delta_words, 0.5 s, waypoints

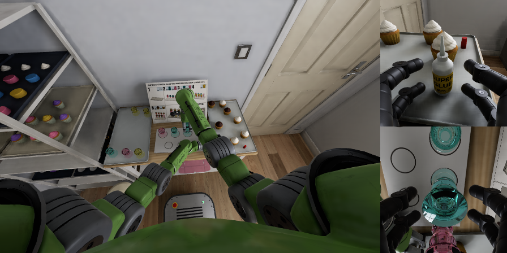R -21 691 462, 1 100 1, -9 -1 100, 66, tips 18 -41 146, 18 41 146, -18 41 146, -18 -41 146. L 212 778 373, 94 25 23, 23 4 -97, 52, tips 19 33 147, 18 -34 147, -18 -33 147, -18 34 147. Base. Camera 817, 0 84 55, 100 0 0

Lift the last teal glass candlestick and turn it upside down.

R right 5 up 62 close 1t500500500i500501500m500500500r500500500 L left 182 up 59 near 30 tipnear 3 cw 15 tipleft 13 open 1t500500500i500499500m500500500r500500500 B500500500
